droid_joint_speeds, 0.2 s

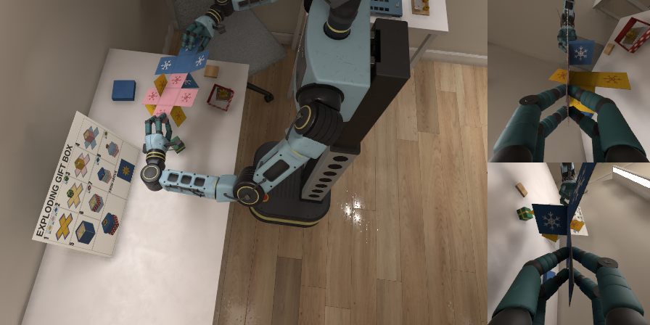R joints 5 49 -23 93 137 -43 -77, 508 -177 1027, 48 87 -15, 36 -4 93, 0, tips 19 -4 130, 19 6 131, -19 5 131, -19 -5 130. L joints 29 27 -23 61 118 -76 -76, 548 129 1029, 15 -98 -13, -35 7 -93, 0, tips 19 3 129, 19 -7 131, -19 -5 130, -19 5 130. Torso joints 833. Base. Camera 220 677 2118, 3 -37 -93, -99 -13 2

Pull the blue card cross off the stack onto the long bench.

[0.00, 0.00, 0.00, 0.00, 0.00, 0.00, 0.00, 1.00, 0.000, 0.000, 0.000, 0.000, 0.000, 0.000, 0.000, 0.000, 0.000, 0.000, 0.000, 0.000, 0.00, 0.00, 0.00, 0.00, 0.00, 0.00, 0.00, 1.00, 0.000, 0.000, 0.000, 0.000, 0.000, 0.000, 0.000, 0.000, 0.000, 0.000, 0.000, 0.000, 0.000, 0.000, 0.000, 0.00]
